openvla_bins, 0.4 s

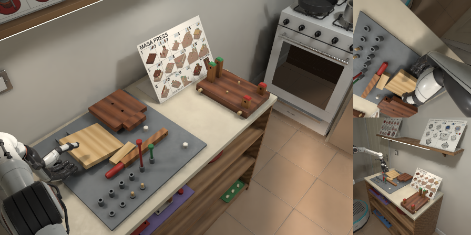R -395 153 1227, 62 -25 74, -24 84 49, 88, tips 21 12 177, 30 122 178, 5 122 178, -18 122 172, -39 124 155. Base. Camera 1070, 1 -71 -71

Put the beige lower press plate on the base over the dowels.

134 132 125 125 133 131 187 128 127 128 128 129 128 128 129 128 128 129 128 128 131 127 128 128 128
